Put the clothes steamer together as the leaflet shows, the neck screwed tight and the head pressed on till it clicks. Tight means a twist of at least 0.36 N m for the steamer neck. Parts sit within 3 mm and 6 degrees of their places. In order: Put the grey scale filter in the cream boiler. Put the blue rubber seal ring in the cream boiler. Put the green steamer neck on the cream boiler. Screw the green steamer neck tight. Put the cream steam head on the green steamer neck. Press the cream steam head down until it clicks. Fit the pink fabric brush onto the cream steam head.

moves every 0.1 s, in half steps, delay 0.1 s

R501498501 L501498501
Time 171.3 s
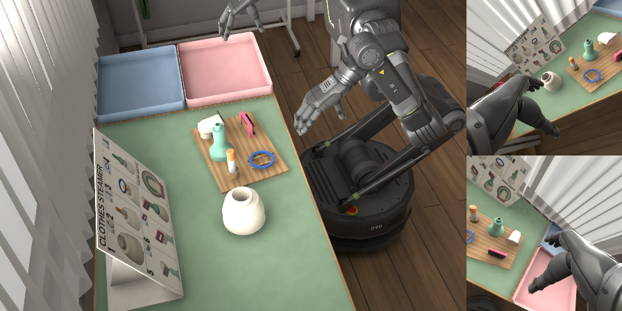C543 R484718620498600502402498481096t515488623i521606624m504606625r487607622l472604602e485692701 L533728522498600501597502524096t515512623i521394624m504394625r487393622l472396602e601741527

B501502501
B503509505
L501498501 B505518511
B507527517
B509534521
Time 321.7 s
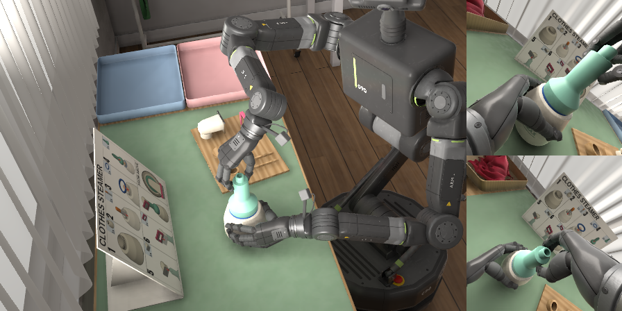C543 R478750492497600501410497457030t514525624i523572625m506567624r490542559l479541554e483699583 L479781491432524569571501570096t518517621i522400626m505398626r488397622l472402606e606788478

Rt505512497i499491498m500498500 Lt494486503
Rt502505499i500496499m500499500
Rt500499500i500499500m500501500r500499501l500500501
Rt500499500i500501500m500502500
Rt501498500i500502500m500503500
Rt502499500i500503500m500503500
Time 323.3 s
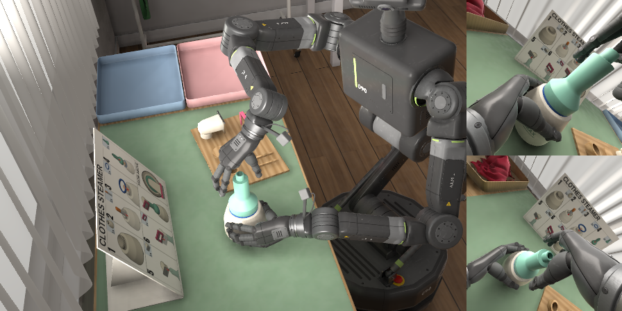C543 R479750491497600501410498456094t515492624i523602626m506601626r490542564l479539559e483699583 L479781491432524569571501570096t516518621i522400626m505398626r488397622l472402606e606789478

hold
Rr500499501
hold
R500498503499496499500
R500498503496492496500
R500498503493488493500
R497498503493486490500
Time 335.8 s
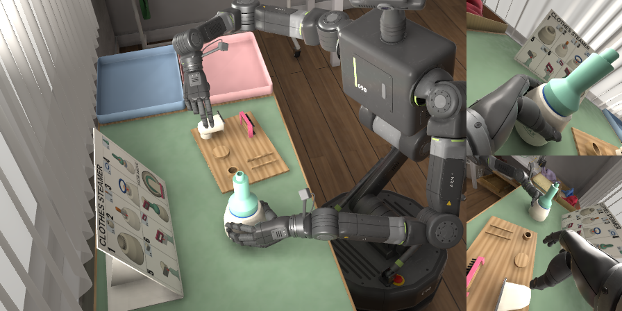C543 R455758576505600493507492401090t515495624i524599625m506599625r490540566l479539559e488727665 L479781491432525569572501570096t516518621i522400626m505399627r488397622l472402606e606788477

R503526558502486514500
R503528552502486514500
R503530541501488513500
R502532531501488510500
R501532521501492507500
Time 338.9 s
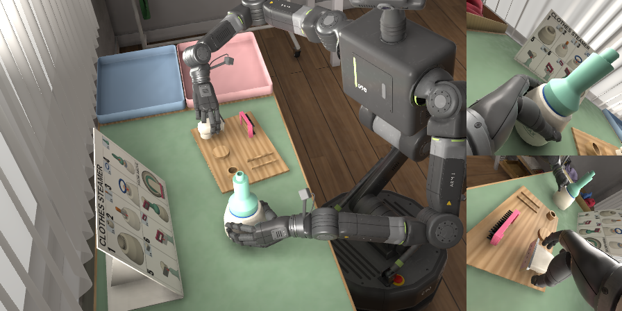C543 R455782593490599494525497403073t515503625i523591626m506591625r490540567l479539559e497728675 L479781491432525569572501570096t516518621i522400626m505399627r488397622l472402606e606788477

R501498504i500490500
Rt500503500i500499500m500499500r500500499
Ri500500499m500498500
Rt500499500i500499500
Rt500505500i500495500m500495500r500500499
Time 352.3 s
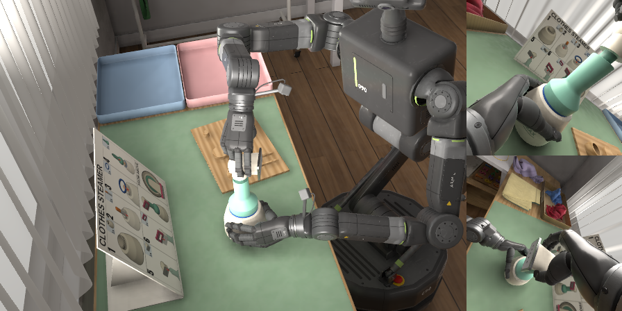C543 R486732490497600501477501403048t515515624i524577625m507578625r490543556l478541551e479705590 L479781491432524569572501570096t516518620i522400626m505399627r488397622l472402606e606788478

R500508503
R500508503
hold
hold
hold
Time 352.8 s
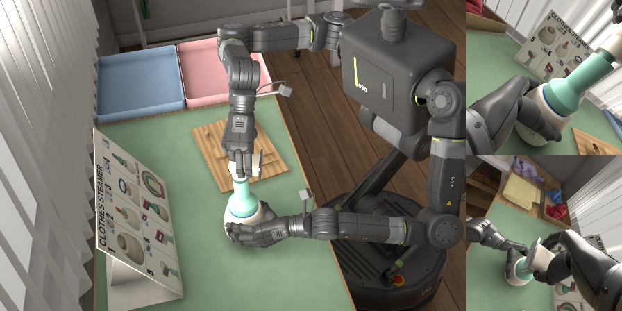C543 R487733490497600501477500403048t515515624i524577625m507577625r490543556l478541551e479706590 L479781491432524569572501570096t516518621i522400626m505399627r488397622l472402606e606788478

R496504504500502497500
hold
R494506506500500497500
R496506504
R497508506
R498510504
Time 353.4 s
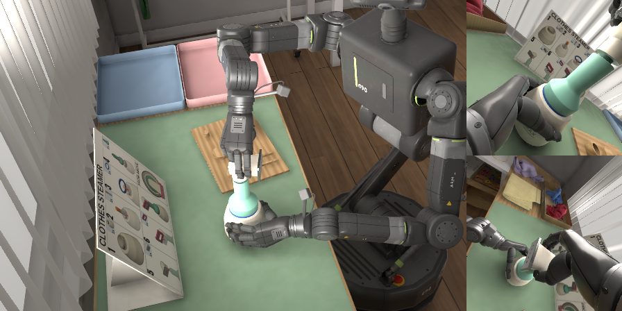C543 R486734491499600501477500403048t515515624i524577625m507577625r490543556l478541551e479707590 L479781491432524569572501570096t516518620i522400626m505399627r488397622l472402606e606788478

R497510506
R496512504
hold
hold
hold
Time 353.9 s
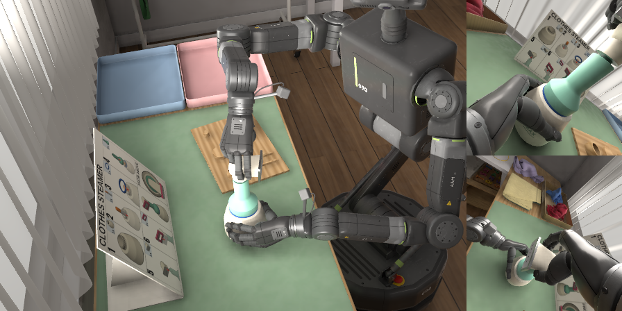C543 R486735491499600501477500403047t515515624i524577625m507577625r490543556l478541551e478708590 L479781491432524569572501570096t516518620i522400626m505399627r488397622l472402606e606788478

R498504504t499511499i500496500m499494499
R498502504t500504500i500499500m500498500
Rt500499500i500501500m500501500
Rt500499500i500501500m500501500
Rt500498500i500502500m500502500
Rt500497500i500502500m500502500
R501492501t500494500i500506500m500506500r500499501l500499501
R501488501t500491500i500510500m500510500r500500503l501498503
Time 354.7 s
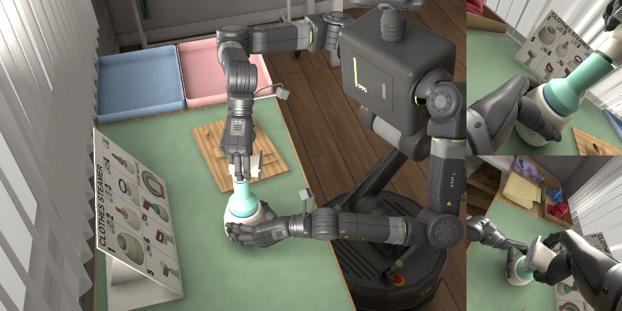C543 R486736491499600501477501403052t515513624i524580625m507579625r490543556l478541551e478708590 L479781491432524569572501570096t516518620i522400626m505399627r488397622l472402606e606788478

R501482501r500499504l500498505
R500478503r500498507
R500474503l500500502
R498474504497500500500r500499505l500501503e501484504
R497472506492500500500r500500502
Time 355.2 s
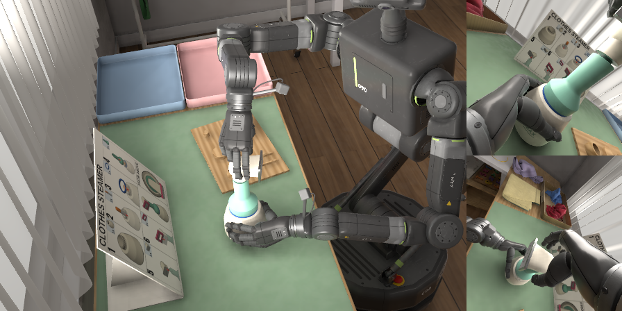C543 R486732491499600501476501403070t515504624i524589625m507589625r490540563l478539556e479706590 L479781491432524569572501570096t516518620i522400626m505399627r488397622l472402606e606788478

R496470507486500500500r500500502l501500502
R493470507480500500500l501500501
R491472508477500499500
R488476511476500498500l500500501
R487478510475498499500
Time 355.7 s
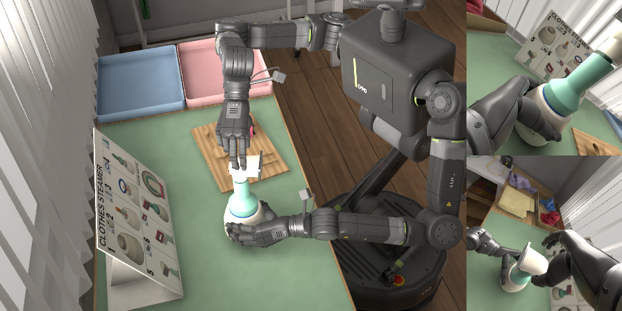C543 R484725491499599488476488404071t515504624i524589625m507589625r490540566l479540558e477706595 L479781491432524569571501570096t516518620i522400626m505399627r488397622l472402606e606788478

R487484510476498501500l500499501
R486488508477500499500
R487490507480500500500
R490494507483500500500
R494496506
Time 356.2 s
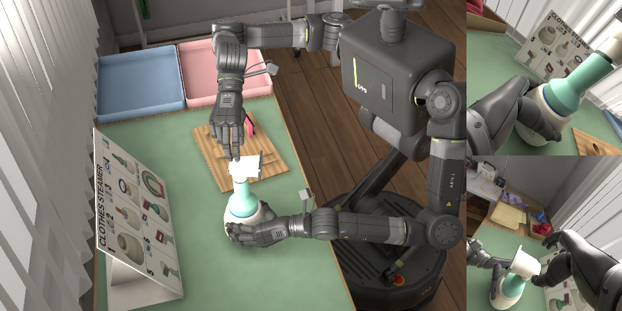C543 R481721493500595469477469408071t515504624i524589625m507589625r490540566l479539560e474711604 L479781491432524569571501570096t516518620i522400626m505399627r488397622l472402606e606788478

R498498504
hold
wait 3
R501498499
hold
hold
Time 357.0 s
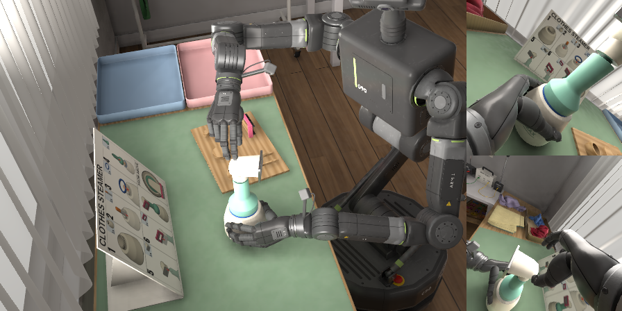C543 R480720493499594465477466409071t515504624i524589625m507589625r490540566l479539560e474713606 L479781491432524569571501570096t516518620i522400626m505399627r488397622l472402606e606788478

hold
hold
Rt516509501i500510499m499504501r500500501
Rt543531495i501524494m499517501r500498514l500499504
Rt555556479i502538485m499540494r496523546l497508529
Rt538573461i502538479m498549485r492575548l487543544
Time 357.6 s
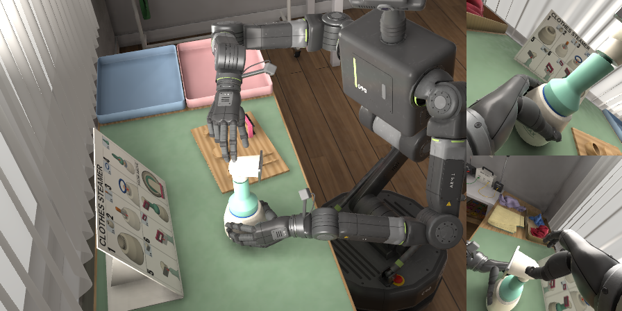C543 R480720493499594465477466409068t546521624i525606622m506601626r490538576l479538563e474713606 L479781491432524569571501570096t516518620i522400626m505399627r488397622l472402606e606788478

Rt497573454i501528479m498538482r492604513l479574526
Rt487545469i501515486m499520487l483573497
Rt486520487i500503497m500510491r501526487l494535489
Rt494503500i497493507m500498501r501502498l500511492
Rt495488509i491462525m499456519r501476514l501494504
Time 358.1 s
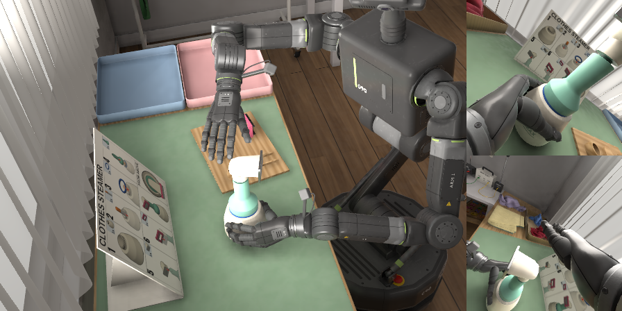C543 R480720493499594465477466409030t561601576i527640600m504649606r483638604l459615593e474713606 L479781491432524569571501570096t516518620i522400626m505399627r488397622l472402606e606788478

Rt488473512i490430527m500410504r504429509l507461512
Rt477461507i495420515m502407466r507407474l515429492
Rt465458495m502442453r506432452l516434466
Rt470459493i501476497m502483469r503474457l518468457
Rt471458491i499492498
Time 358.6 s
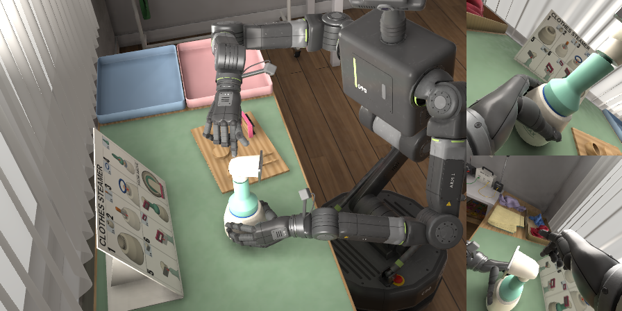C543 R480720493499594465477466409000t552587590i516560628m506544583r490541579l476541576e474713606 L479781491432524569571501570096t516518620i522400626m505399627r488397622l472402606e606788478

Rt472458490m501499494r500499493l500500492
R501500501t473458490i499494499m500501495r500500495l500500497
R501502501t475459490i498494498m500500496
R501506501
R500510503t491467495i499494498
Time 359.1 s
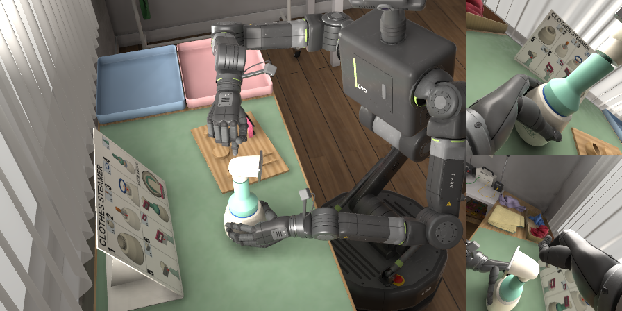C543 R480721493499594465477466409000t533564583i516552626m506544575r490540566l477539559e474713606 L479781491432524569571501570096t516518620i522400626m505399627r488397622l472402606e606788478

R500512503t494487500i497501500
R501514501t495496499
R501514501t497498499
R501512501t499498499i498500500
R501508501
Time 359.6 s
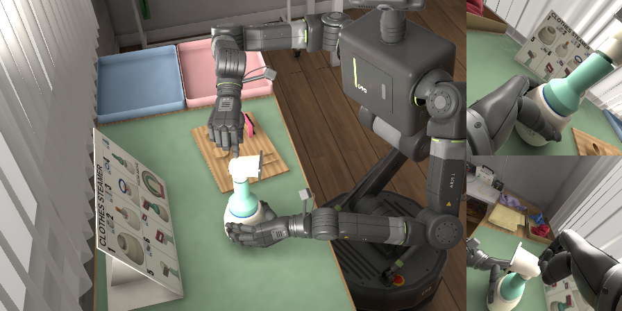C543 R480725493499594465477466409000t525545580i517549625m506544575r490540566l478539559e473715606 L479781491432524569571501570096t516518620i522400626m505399627r488397622l472402606e606788478

R501504501t498499500i498500500
Ri499499500
Rt498500500
hold
Rt499500500
R501500501
R503502500
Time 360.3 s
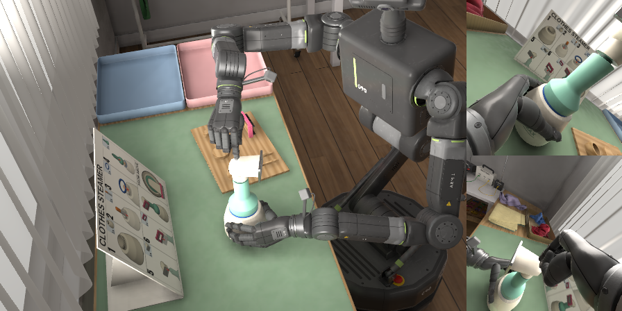C543 R480726493499594465477466409000t523544580i517549625m506544575r490540566l478539559e473716606 L479781491432524569571501570096t516518620i522400626m505399627r488397622l472402606e606788478

R503506500t499501500i500499500
R501506501
R501506501
R501506501
R501506501
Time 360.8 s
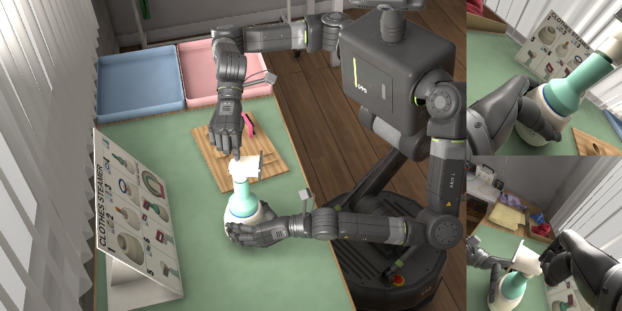C543 R480727493499594465477466409000t521544580i517547624m506544575r490540566l478539559e473717607 L479781491432524569571501570096t516518620i522400626m505399627r488397622l472402606e606788478

R500504503
R500504503
R501508501i500501500
R501510501
R501510501e500500503
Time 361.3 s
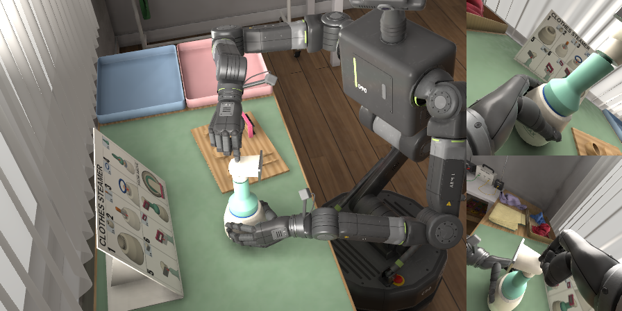C543 R480728493499593464477465409000t521544580i517547624m506544575r490540566l478539559e473717607 L479781491432524569571501570096t516518620i522400626m505399627r488397622l472402606e606788478

R501512501i500502501e500500503
Re500502503
R500514503i499503501
Ri499500500
hold
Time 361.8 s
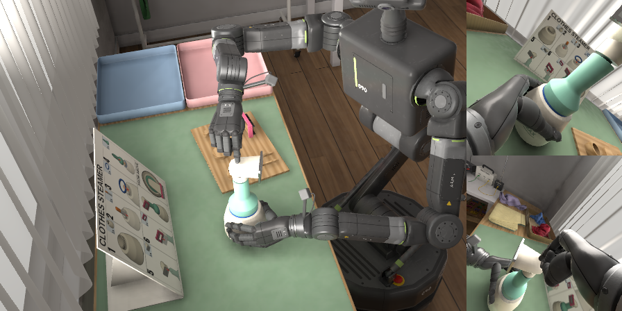C543 R480728493499593464477465409000t521544580i517550625m506544575r490540566l478539559e473717607 L479781491432524569571501570096t516518621i522400626m505399627r488397622l472402606e606788478

Ri500498499
Ri500497499
hold
Ri500497499
R501514504
R501514507i501496499
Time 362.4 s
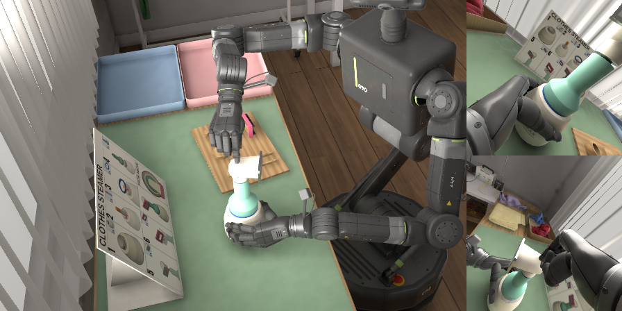C543 R480728493499593464477464409000t521544580i517550625m506544575r490540566l478539559e473717607 L479781491432525569571501570096t516518620i522400626m505399627r488397622l472402606e606788478

R501516507
hold
R501518504i501494498
R501520504i501493498
R501522504
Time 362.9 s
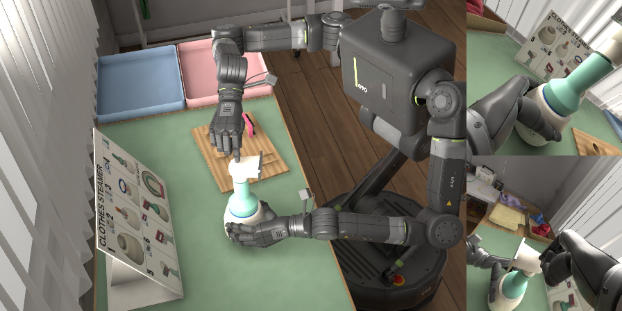C543 R480729493499593463477464410000t521544580i517551625m506544575r490540566l478539559e473717608 L479781491432524569571501570096t516518621i522400626m505399627r488397622l472402606e606788478

R500522503i501493498
Ri500495498
R501520504i500494498
Ri501492497
Ri501492497
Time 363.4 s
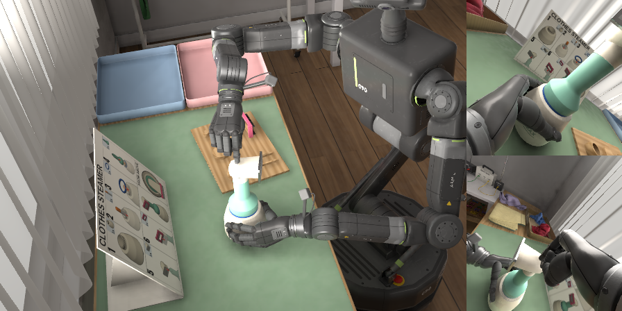C543 R480730494499593463477464410000t521544580i517551625m506544575r490540566l478539559e473718609 L479781491432524569571501570096t516518620i522400626m505399627r488397622l472402606e606788478

R501518501i502490497
Ri501491497
R503516503i502490496
R503512503
R503508503i502489496
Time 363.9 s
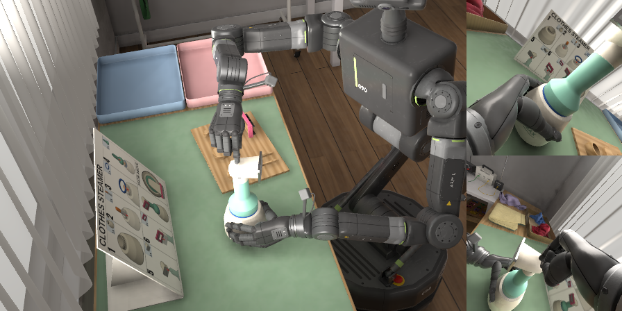C543 R480730494499593463477464410000t521544580i517551625m506544575r490540566l478539559e473718609 L479781491432524569571501570096t516518620i522400626m505399627r488397622l472402606e606788478

R503504503i502487495
R503498503
R503492503
R503488500504498499500
R501480499510498502500i500499500
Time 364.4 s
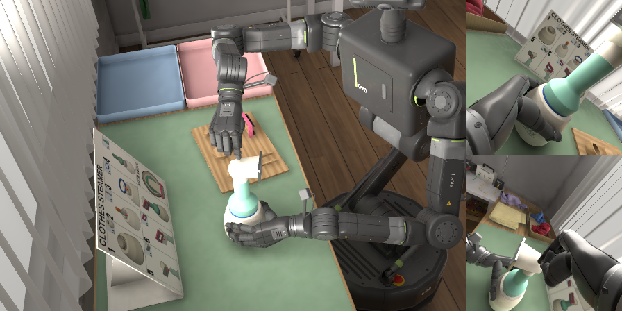C543 R480729494500594465477466409000t521544580i519540621m506544575r490540566l478539559e473717608 L479781491432524569571501570096t516518620i522400626m505399627r488397622l472402606e606788478

R502478496517496503500i499503501
R503478494525494503500i499504502
R504480493528494504500i499504502
R504482493528494504500
R504486493528494504500i500503501
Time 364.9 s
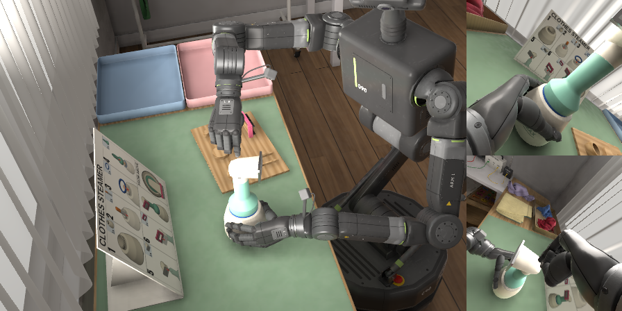C543 R480725493498598483482483403000t521544580i518546624m506544575r490540566l478539559e475710600 L479781491432524569571501570096t516518620i522400626m505399627r488397622l472402606e606788478

R503490494525494503500
R502492496518496502500i500502501
hold
R501498501
hold
